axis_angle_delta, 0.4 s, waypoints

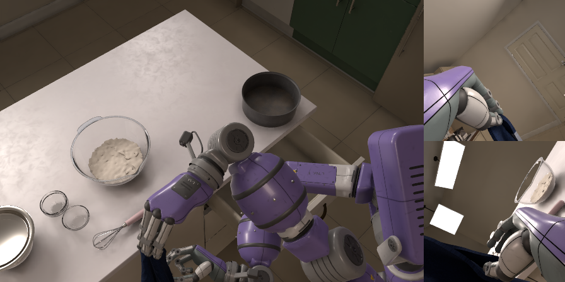R 622 25 1070, 85 49 18, 50 -87 0, 24, tips 15 28 124, 24 66 125, 6 67 125, -10 40 66. L 631 76 1400, 40 58 -71, -41 -58 -71, 0, tips 13 -40 125, 20 -49 125, 3 -50 126, -12 -47 122. Camera 510 310 2047, 3 -57 -82, -100 -5 0

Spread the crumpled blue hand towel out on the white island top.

right position: 0.0 0.0 0.0; gripper: 2.4; thumb: 0.0 0.0 0.0; index: 0.0 0.0 0.0; middle: 0.0 0.0 0.0; ring: 0.0 0.0 -0.1
left position: 0.0 0.0 0.0; gripper: 0.0; thumb: 0.5 -2.8 -1.2; index: -0.1 1.7 -0.8; middle: 0.2 0.9 -0.5; ring: 0.0 -0.1 0.0
